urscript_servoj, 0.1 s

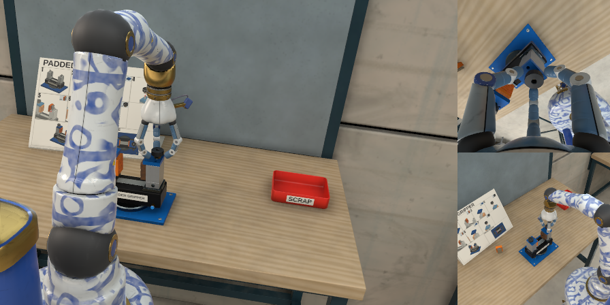R joints -9 15 -4 99 1 65 159, 492 40 179, 1 0 -100, -90 -43 -1, 41, tips 0 -28 146, 25 14 146, -25 14 146. Torso joints 501. Camera -469 -332 706, 88 17 -45, 24 -97 10
servoj([-0.1528, 0.2552, -0.0736, 1.7326, 0.0208, 1.1429, 2.7723])
rq_move(182)
set_thumb([0.000, -0.028, 0.146])
set_index([0.025, 0.014, 0.146])
set_middle([-0.025, 0.014, 0.146])
set_torso([0.501])

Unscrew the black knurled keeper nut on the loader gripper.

servoj([-0.1519, 0.2552, -0.0716, 1.7333, 0.0199, 1.1424, 2.7621])
rq_move(192)
set_thumb([0.000, -0.024, 0.146])
set_index([0.020, 0.012, 0.146])
set_middle([-0.020, 0.012, 0.146])
